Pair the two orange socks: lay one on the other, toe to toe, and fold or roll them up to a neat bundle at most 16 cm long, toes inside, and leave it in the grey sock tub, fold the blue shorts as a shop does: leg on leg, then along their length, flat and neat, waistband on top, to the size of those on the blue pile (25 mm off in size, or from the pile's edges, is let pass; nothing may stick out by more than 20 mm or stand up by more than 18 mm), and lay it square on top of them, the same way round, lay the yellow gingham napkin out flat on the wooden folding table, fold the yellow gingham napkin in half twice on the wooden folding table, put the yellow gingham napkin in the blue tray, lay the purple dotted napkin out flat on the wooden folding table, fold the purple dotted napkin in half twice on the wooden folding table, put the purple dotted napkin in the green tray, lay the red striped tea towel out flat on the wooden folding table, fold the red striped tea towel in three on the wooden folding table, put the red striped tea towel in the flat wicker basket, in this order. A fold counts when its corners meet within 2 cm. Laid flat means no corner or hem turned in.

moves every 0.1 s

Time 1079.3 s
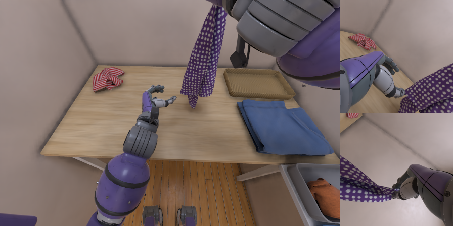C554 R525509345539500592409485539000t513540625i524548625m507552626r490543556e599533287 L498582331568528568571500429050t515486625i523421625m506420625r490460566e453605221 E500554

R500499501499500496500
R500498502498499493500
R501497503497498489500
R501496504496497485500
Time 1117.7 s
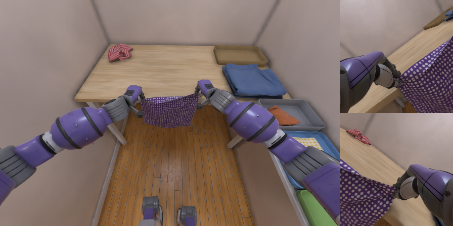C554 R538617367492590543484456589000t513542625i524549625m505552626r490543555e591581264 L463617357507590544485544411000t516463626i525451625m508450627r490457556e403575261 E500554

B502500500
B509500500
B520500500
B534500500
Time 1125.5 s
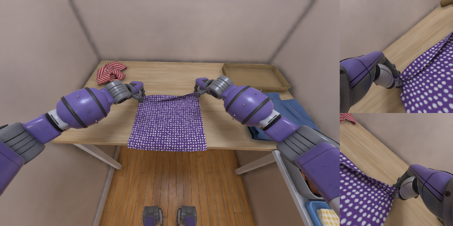C554 R538621371496598520482479596000t513542625i524549625m505552627r490543555e587574275 L462621363503598520483520404000t516462625i525449626m508448626r490458557e406568273 E500554

L499501492t499529499i501470500m499468500r500503507
L500501492i499480499m498478499r500502507
L499501492i498488498m499490498
L498501492
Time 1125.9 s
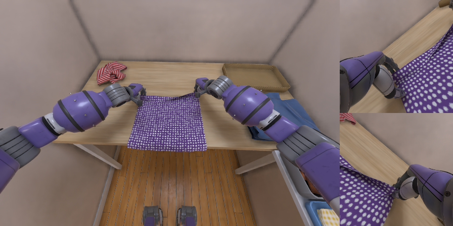C554 R538621371496598520482479596000t513542625i524549625m505552627r490543555e587574275 L461621359503598520483521404056t515489624i525419626m506417626r490460566e404569271 E500554

L498501493
hold
L500500499
hold
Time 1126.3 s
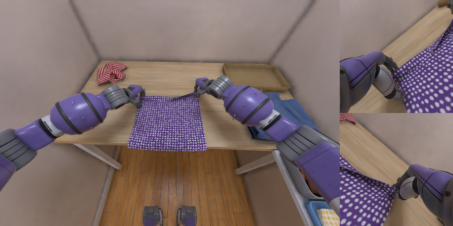C554 R538621371496598520482479596000t513542625i524549625m505552627r490543555e587574275 L461621357503598520483521404060t515491624i524416625m506416625r490460566e403569270 E500554

hold
hold
hold
hold
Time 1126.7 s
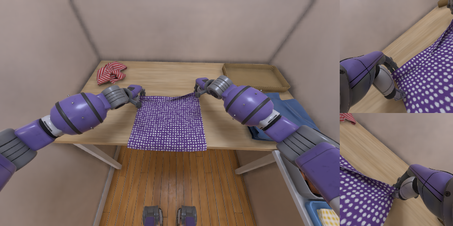C554 R538621371496598520482479596000t513542625i524549625m505552627r490543555e587574275 L461621357503598520483520404060t515491624i524416625m506416625r490460566e403569270 E500554

hold
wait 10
L501501501504499499500t500494500i500505500m500504500
L501501502507498499500t500488500i500510500m500510500
L502501502508498499500t500487500i500512500m500512500
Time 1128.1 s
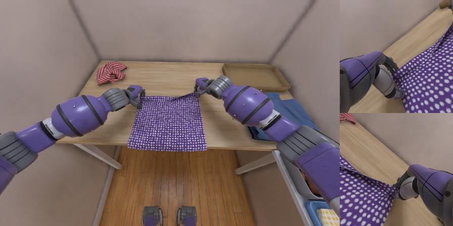C554 R538621371496598520482479596000t513542625i524549625m505552627r490543555e587574275 L461621358504597525485525404050t515485624i524421625m506420625r490460566e404571268 E500554

L502500503508499499500t500490500i500510500m500511500
L502501503508499499500t501493499i499504499m500503499r500499499e502507495
L502501503508499499500t500501500i500501500m500501500r500499500
L502501503508498498500t500501500
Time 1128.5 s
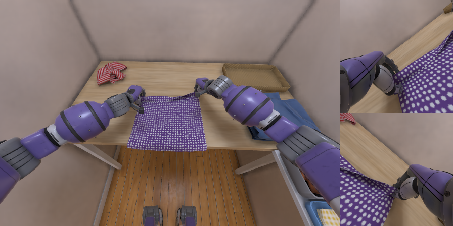C554 R538621371496598520482479596000t513542625i524549625m505552627r490543555e587574275 L462621360505593536487537408031t515475624i523430625m506429624r490460566e405574266 E500554

L502501503507498498500t501490498i500506499m500506499r500500499
L501501502505499499500t500499500i500501500m500501500r500501500
L501500501502500500500t500495500i499503500m500503500
L500500500t501488497i499507499m500506499r500500497
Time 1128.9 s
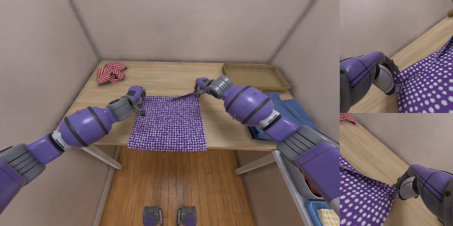C554 R538621371496598520482479596000t513542625i524549625m505552627r490543555e588574275 L463621361506590543489543411026t515472624i524432625m506432625r490460566e406577263 E500554

Lt500498500i500501500m500501500r500499500
Lt499507502i501496501m500497501r500500501
Lt499510502
hold
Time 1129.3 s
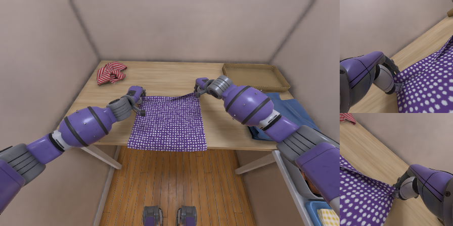C554 R538621371496598520482479596000t513542625i524549625m505552627r490543555e588574275 L463621361505590543489543411026t515473624i524432625m506432625r490460566e406577263 E500554

hold
hold
hold
hold
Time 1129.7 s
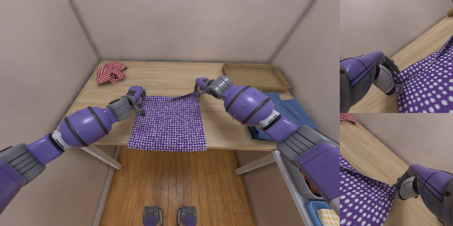C554 R538621371496598520482479596000t513542625i524549625m505552627r490543555e588574275 L463621361505590543489543411028t515474624i524431626m506431625r490460566e406577263 E500554

hold
hold
hold
hold
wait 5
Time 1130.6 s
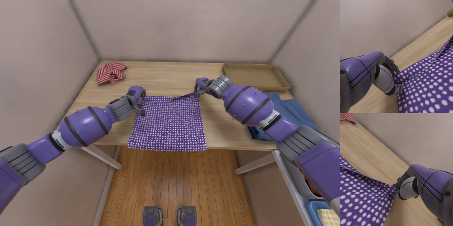C554 R538621371496598520482479596000t513542625i524549625m505552627r490543555e588574275 L463621361505590543489543411028t515474624i524431626m506431625r490460566e406577263 E500554

hold
hold
hold
hold
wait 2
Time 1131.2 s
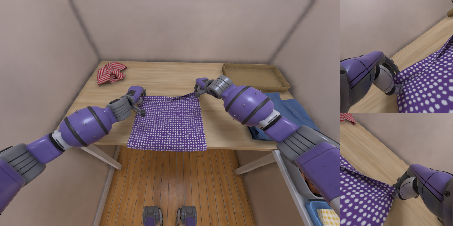C554 R538621371496598520482479596000t513542625i524549625m505552627r490543555e588574275 L463621361505590543489543411028t515474624i524431626m506431625r490460566e406577263 E500554

hold
hold
hold
hold
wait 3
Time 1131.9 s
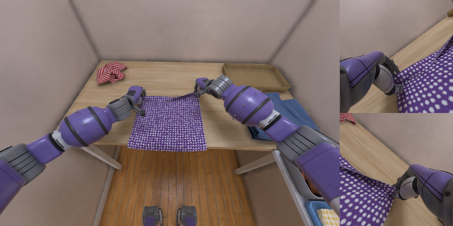C554 R538621371496598520482479596000t513542625i524549625m505552627r490543555e588574275 L463621361505590543489543411028t515474624i524431626m506431625r490460566e406577263 E500554

hold
hold
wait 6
L501499502501500500500t500506500i500495500m500494500
L501498505502500500500t500512500i500489500m500489500
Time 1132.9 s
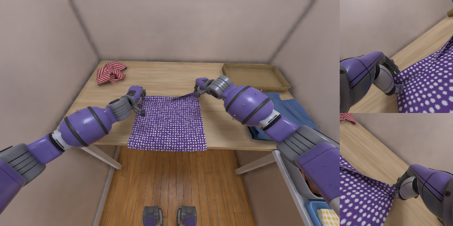C554 R538621371496598520482479596000t513542625i524549625m505552627r490543555e588574275 L463621361505590543489544411031t515476624i524430626m506430625r490460566e406577264 E500554

L501497506503500500500t500516500i500485500m500485500
L501497506t500517500i500483500m500484500
L502497506502501499500t500513500i500488500m500488500
L502497506503501499500
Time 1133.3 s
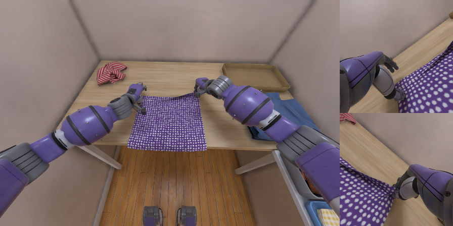C554 R538621371496598520482479596000t513542625i524549625m505552627r490543555e587574275 L463620364506588547489547412069t514494624i524410626m506411625r490460566e407578264 E500554

L501497505503500500500t501506500
L501498505502500500500
L501499504
Lt501500500
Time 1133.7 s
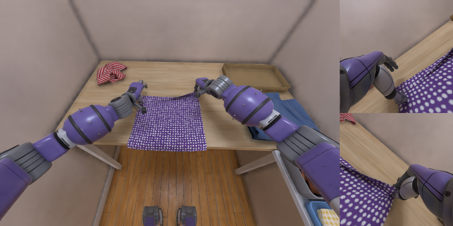C554 R538621371496598520482479596000t513542625i524549625m505552627r490543555e587574275 L464619366506587549488549414077t515500624i524409626m507409625r490460566e409578265 E500554

Lt500499500
Lt500498500
hold
hold
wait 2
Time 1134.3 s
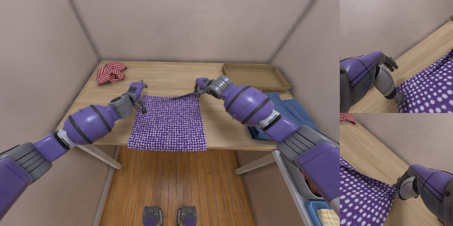C554 R538621371496598520482479596000t513542625i524549625m505552627r490543555e588574275 L464619366506587549488550414075t515499624i524409626m507409625r490460566e409578265 E500554

hold
hold
L505498500
L512497500
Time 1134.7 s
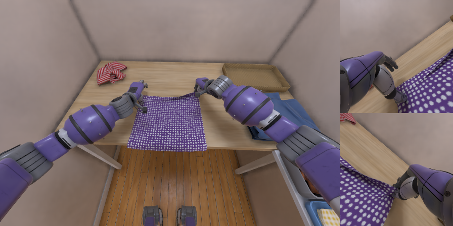C554 R538621371496598520482479596000t513542625i524549625m505552627r490543555e588574275 L465618366507587549489550414075t515499624i524409626m506409625r490460566e409578265 E500554

L519497500501501500500
L524498499
L526499500501501500500e514504508
L526499501501502500500
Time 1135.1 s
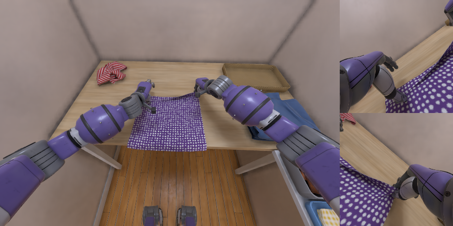C554 R538621371496598520482479596000t513542625i524549625m505552627r490543555e587574275 L475618366507586550487551415075t515499624i524409626m506409625r490460566e414581268 E500554

L527500500
L527501499501502500500
L527501499501502500500
L526501500501502499500
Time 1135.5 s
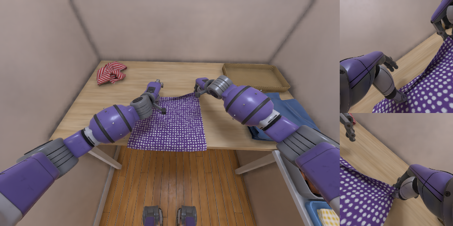C554 R538621371496598520482479596000t513542625i524549625m505552627r490543555e587574275 L487618366509586551485552416075t515499624i524409626m506409625r490460566e422583270 E500554

L526501501501502499500
L524501502501502500500
L519500503
L514500505e511498507
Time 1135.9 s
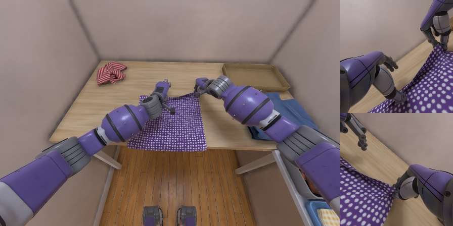C554 R538621371496598520482479596000t513542625i524549625m505552627r490543555e587574275 L496618367510585552483553417075t515499624i524409626m506409625r490460566e429585272 E500554

L510501507
L508500509
L506501509
L506500509
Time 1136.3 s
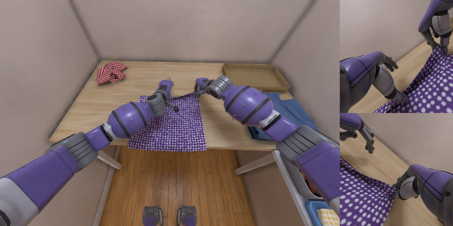C554 R538621371496598520482479596000t513542625i524549625m505552627r490543555e587574275 L500619371510585552483553417075t515499624i524409626m506408625r490460566e433584275 E500554

L503500509
L501500510
L498500510
L496499510
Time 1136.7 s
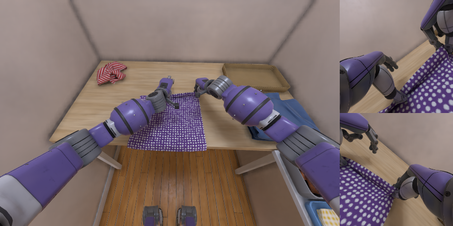C554 R538621371496598520482479596000t513542625i524549625m505552627r490543555e587574275 L500619375510585552483553417075t515499624i524409626m506408625r490460566e436583277 E500554

L495499510
L494500509
L493500507
L491500505
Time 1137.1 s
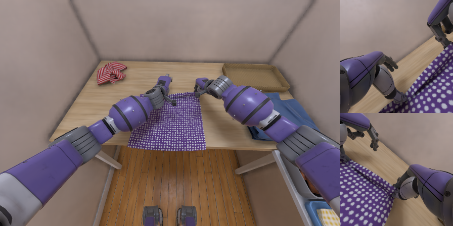C554 R538621371496598520482479596000t513542625i524549625m505552627r490543555e587574275 L497618379510585552483553417075t515499624i524409626m506408625r490460566e436582279 E500554

L488500503500499500500
L487500502
L487500502500498500500
L487501502
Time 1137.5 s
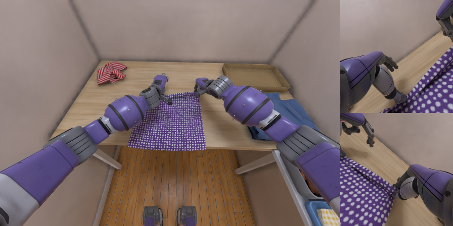C554 R538621371496598520482479596000t513542625i524549625m505552627r490543555e587574275 L492618380509585552485553416075t515499624i524409626m506408625r490460566e433581279 E500554

L487501502500498500500e491498500
L487500502e491497500
L487500502500499500500e492498498
L486500502500499500500e493498498
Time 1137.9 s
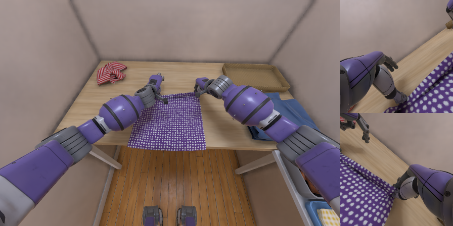C554 R538621371496598521482479596000t513542625i524549625m505552627r490543555e588574275 L486618380508585552487553416075t515498624i524409626m506408625r490460566e430580278 E500554

L487501501500498500500e493499498
L487500502
L486500502500499500500
L486500502500498500500
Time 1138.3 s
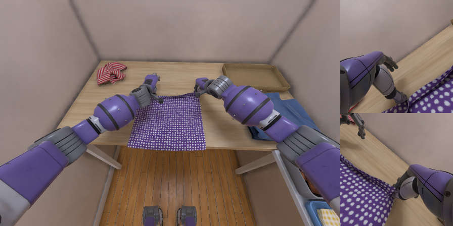C554 R538621371496598520482479596000t513542625i524549625m505552627r490543555e587574275 L480618381507585552488553416075t515498624i524409626m506408625r490460566e427580277 E500554

L487500502
L487500502500499500500
L487500502500499500500
L487500501500499500500
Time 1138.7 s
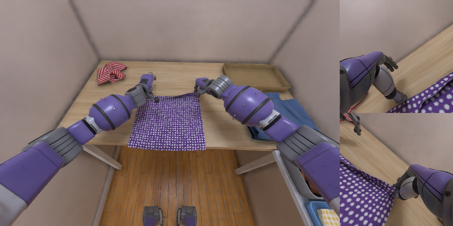C554 R538621371496598520482479596000t513542625i524549625m505552627r490543555e588574275 L474618382506585553490553416075t515498624i524409626m506408625r490460566e424579276 E500554

L487500502500499500500
L487500502500499500500
L487499502500498500500
L487499502
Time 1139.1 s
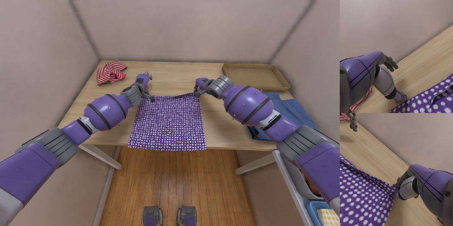C554 R538621371496598520482479596000t513542625i524549625m505552627r490543555e588574275 L469618383505585553492553416075t515498624i524409626m506408625r490460566e422579275 E500554

L487500502500499500500
L487500502500499500500
L490500502
L493500501500499500500
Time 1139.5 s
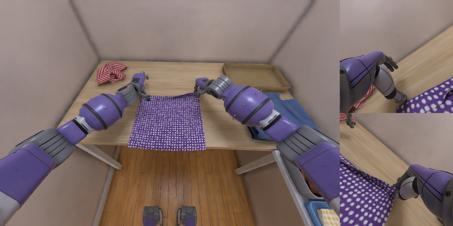C554 R538621371496598520482479596000t513542625i524549625m505552627r490543555e588574275 L464618383505585553493553415075t515498624i524409626m506408625r490460566e420578275 E500554

L496500501
hold
hold
hold
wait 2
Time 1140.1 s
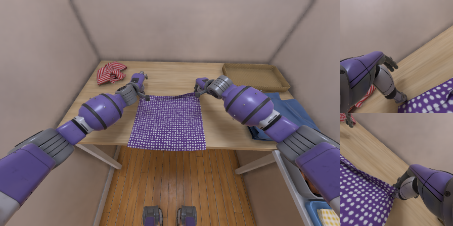C554 R538621371496598520482479596000t513542625i524549625m505552627r490543555e588574275 L463618384504585553493553415075t515498624i524409626m506408625r490460566e419578275 E500554

hold
hold
hold
hold
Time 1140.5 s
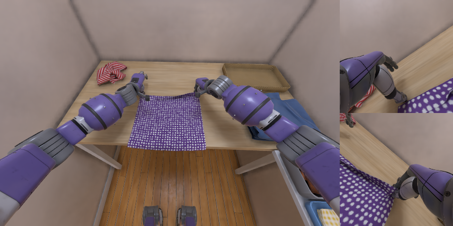C554 R538621371496598520482479596000t513542625i524549625m505552627r490543555e587574275 L463618384504585553493553415075t515498624i524409626m506408625r490460566e419578275 E500554

hold
hold
hold
hold
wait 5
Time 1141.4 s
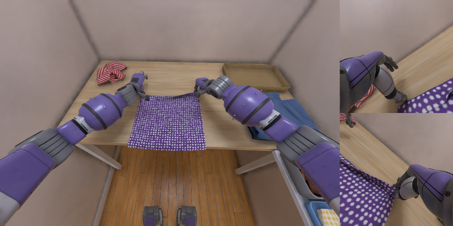C554 R538621371496598520482479596000t513542625i524549625m505552627r490543555e588574275 L463618384504585553493553415075t515498624i524409626m506408625r490460566e419578275 E500554

hold
hold
L502496497t500497500i500501500m500502500
L506492494501500500500t500494500i500503500m500505500
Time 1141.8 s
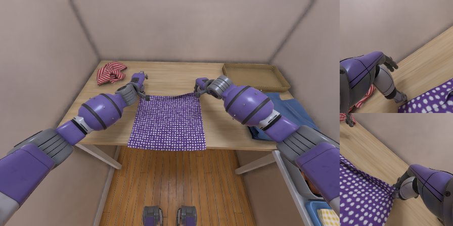C554 R538621371496598520482479596000t513542625i524549625m505552627r490543555e588574275 L464617383505585553493553416072t515497624i524409626m506410625r490460566e419578275 E500554

L511490490502500500500e497501497
L516491488502500500500t500495500i500503500m500505500e499503496
L520495487502500500500i500503500e504506496
L523500486i500504500
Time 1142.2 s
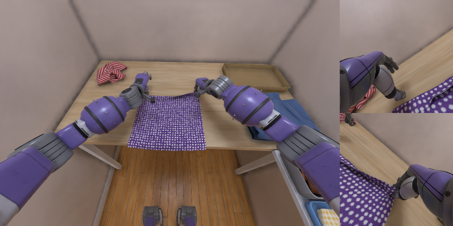C554 R538621371496598520482479596000t513542625i524549625m505552627r490543555e588574275 L471614378505583555493556417062t515491624i524413626m506415625r490460566e419579273 E500554

L523502486501499500500t500497500i499500500m500501500
L523501486501499500500t499500500i500502500
L524501486502500500500
L524501487502500500500t500501500
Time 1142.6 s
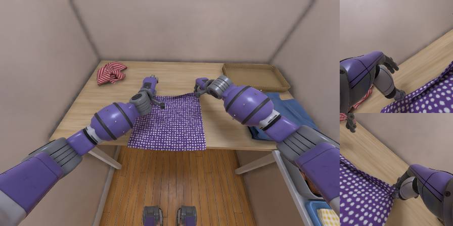C554 R538621371496598520482479596000t513542625i524549625m505552627r490543555e587574275 L481615372504582557494557418060t515490624i524416626m506416625r490460566e424584271 E500554

L524502487
L523502488501499500500e513507498
L521507490
L519509493501500500500
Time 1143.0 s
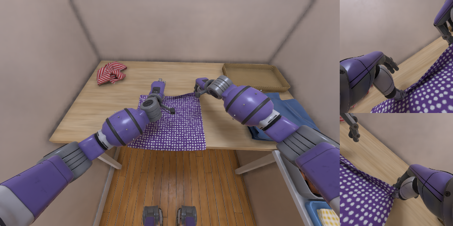C554 R538621371496598520482479596000t513542625i524549625m505552627r490543555e587574275 L491617367503581558495558419060t515490624i524416626m506416625r490460566e430588269 E500554

L514510498
L508508502
L504506506
L501502509
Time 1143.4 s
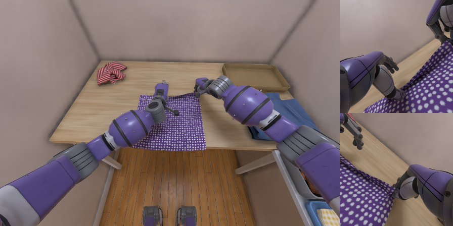C554 R538621371496598520482479596000t513542625i524549625m505552627r490543555e587574275 L494619369504581559495559419060t515490624i524416626m506416625r490460566e434589269 E500554

L500500509
L499500509
L498499509t500501500
L497499508500499500500
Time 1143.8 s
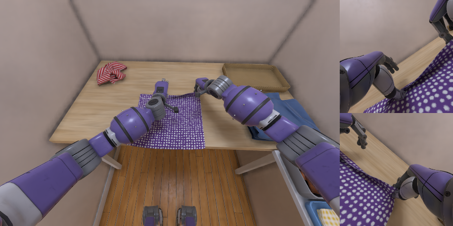C554 R538621371496598520482479596000t513542625i524549625m505552627r490543555e587574275 L493619372504581559495559419060t515491624i524416626m506416625r490460566e436588272 E500554

L496500505500498500500
L494500503500498500500
L492500502500498500500
L491500501500497500500
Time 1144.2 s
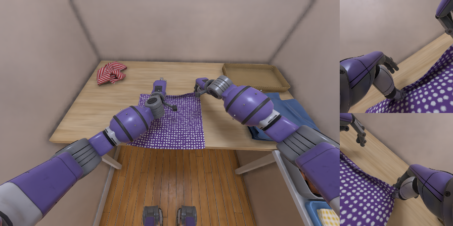C554 R538621371496598520482479596000t513542625i524549625m505552626r490543555e587574275 L491619374502581559497559419060t515491624i524416626m506416625r490460566e436588272 E500554

L491500500500497500500
L491500500500497500500e496499500
L491500500500497500500e496499500
L491500500500497500500e497500499
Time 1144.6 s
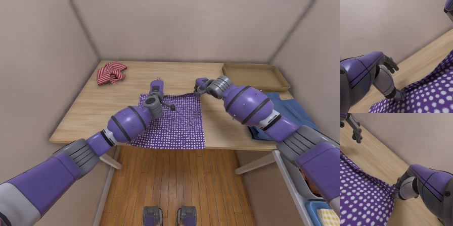C554 R538621371496598520482479596000t513542625i524549625m505552627r490543555e587574275 L487619374499581559501559419060t515491624i524416626m506416625r490460566e434588271 E500554

L492500500500496500500e498501498
L492500500500496500500e499500499
L492500500500497500500
L491500500500497500500
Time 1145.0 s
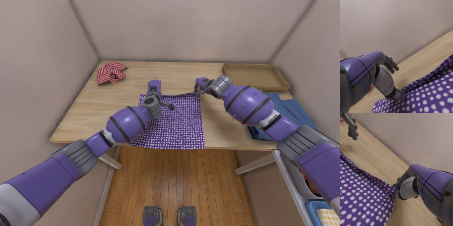C554 R538621371496598521482479596000t513542625i524549625m505552626r490543555e587574275 L483619374496581559505559419060t515491624i524416626m506416625r490460566e434588271 E500554

L491501500500497500500
L491500501500497500500
L491500501500497500500
L491500500500498500500
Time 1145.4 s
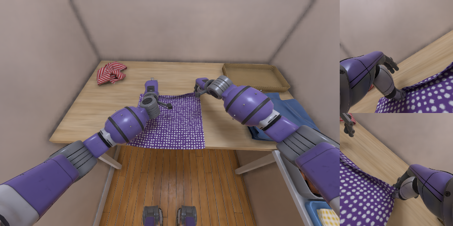C554 R538621371496598520482479596000t513542625i524549625m505552626r490543555e587574275 L479619374494581558509559419060t515491624i524416626m506416625r490460566e433588270 E500554

L491500500500498500500
L491500500500497500500
L493500500500497500500
L495500500
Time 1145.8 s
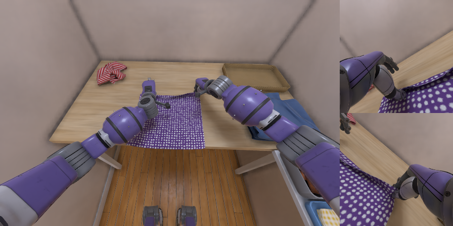C554 R538621371496598520482479596000t513542625i524549625m505552626r490543555e587574275 L476619374492581558512559420060t515491624i524416626m506416625r490460566e432588269 E500554

hold
hold
hold
hold
L500500500
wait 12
L503500500
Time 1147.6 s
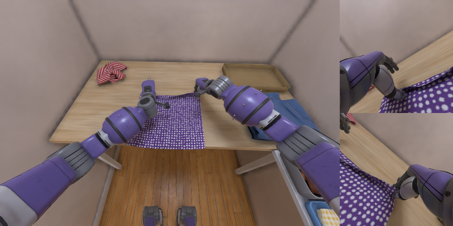C554 R538621371496598520482479596000t513542625i524549625m505552626r490543555e587574275 L475619374492581558512559420060t515491624i524416626m506416625r490460566e432588269 E500554

L506500501
L507500501
L506500500
L505500501
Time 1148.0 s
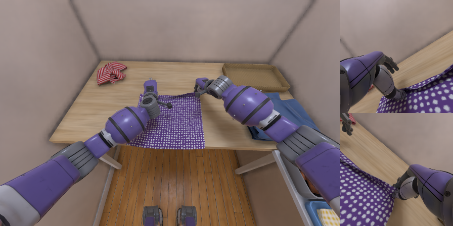C554 R538621371496598520482479596000t513542625i524549625m505552626r490543555e587574275 L478619374492581558512559420060t515491624i524416626m506416625r490460566e434589270 E500554

L504500504
L502499505
L500499505
L497497504
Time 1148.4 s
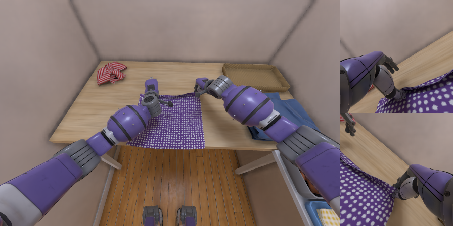C554 R538621371496598520482479596000t513542625i524549625m505552626r490543555e587574275 L479619376492581558512559420060t515491624i524416626m506416625r490460566e435588271 E500554

L496496503
L495496502
L495497502
L494498502
